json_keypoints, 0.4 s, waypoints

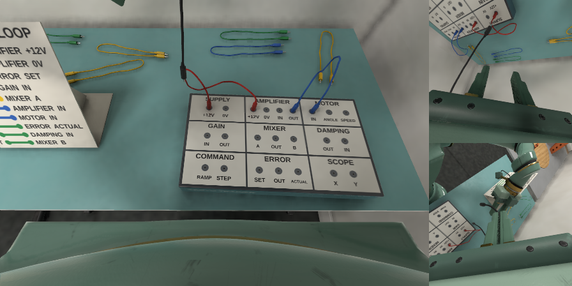R 407 33 573, -5 70 -71, 40 67 63, 2. L 464 142 356, 40 -50 -77, 67 73 -13, 40. Base. Head 0 66. Camera 179 -1 499, 40 0 -91, 0 -100 0
{"right": {"points": [413.1, -50.8, 658.2, 402.5, 26.0, 566.0, 411.4, 40.9, 580.0]}, "left": {"points": [416.2, 202.1, 448.9, 484.2, 164.4, 352.7, 443.6, 120.3, 360.2]}, "base": [0.0, 0.0, 0.000], "head": [0.001, 1.154]}

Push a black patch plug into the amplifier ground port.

{"right": {"points": [412.5, -49.9, 658.5, 402.3, 27.5, 566.8, 410.5, 41.1, 579.7]}, "left": {"points": [415.7, 202.9, 449.0, 483.8, 165.1, 352.8, 443.2, 121.0, 360.4]}, "base": [-4.8, -7.0, -0.005]}
